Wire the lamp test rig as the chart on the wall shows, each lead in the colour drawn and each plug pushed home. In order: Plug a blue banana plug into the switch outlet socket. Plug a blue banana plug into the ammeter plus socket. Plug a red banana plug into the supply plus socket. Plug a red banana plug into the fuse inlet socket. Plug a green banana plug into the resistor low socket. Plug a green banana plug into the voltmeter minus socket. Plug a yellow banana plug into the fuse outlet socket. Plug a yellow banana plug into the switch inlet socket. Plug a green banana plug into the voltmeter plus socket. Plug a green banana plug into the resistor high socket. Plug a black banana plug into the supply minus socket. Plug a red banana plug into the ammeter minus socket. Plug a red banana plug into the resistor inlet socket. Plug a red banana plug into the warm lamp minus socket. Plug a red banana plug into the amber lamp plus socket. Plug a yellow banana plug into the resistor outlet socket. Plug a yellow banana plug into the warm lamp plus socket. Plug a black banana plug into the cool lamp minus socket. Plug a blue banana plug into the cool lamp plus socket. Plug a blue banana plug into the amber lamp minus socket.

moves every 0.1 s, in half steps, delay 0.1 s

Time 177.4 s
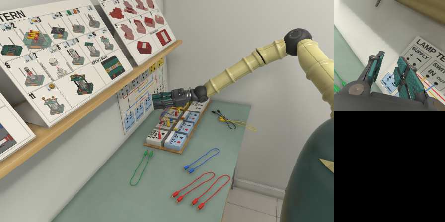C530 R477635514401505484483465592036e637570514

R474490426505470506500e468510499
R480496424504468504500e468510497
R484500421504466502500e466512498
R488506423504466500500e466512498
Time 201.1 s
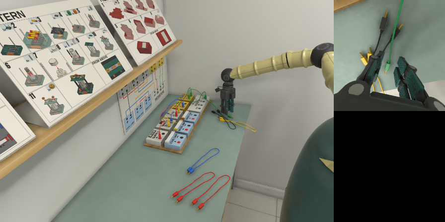C530 R584690579503600496583500556036e676589519

R498502498500498500486
R500506500500496500500
R500508500
R500508498500498500500
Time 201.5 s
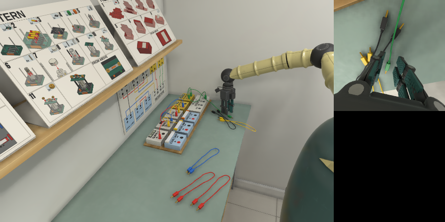C530 R584691579503600496582500557023e675590520

R500508498
R500510498500498500500
R500510498
R500510498
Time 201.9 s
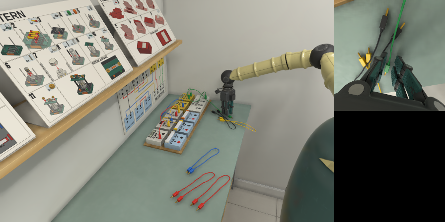C530 R584694578503600495581500558022e675591520

R500510498
R498510498e502512502
R498510498
R500512500
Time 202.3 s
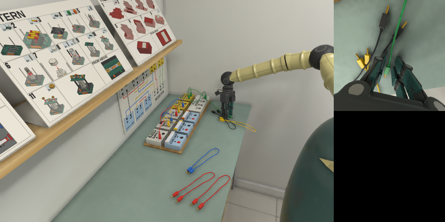C530 R584696578503600495581500558022e675592520

R500498498
R500498500
hold
hold
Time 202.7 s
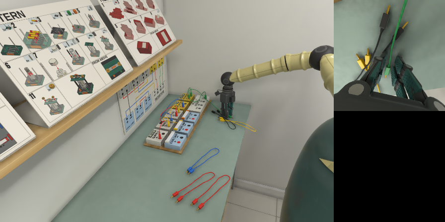C530 R584696578503600496581500558022e675592520

hold
hold
R500500500500500500478
hold
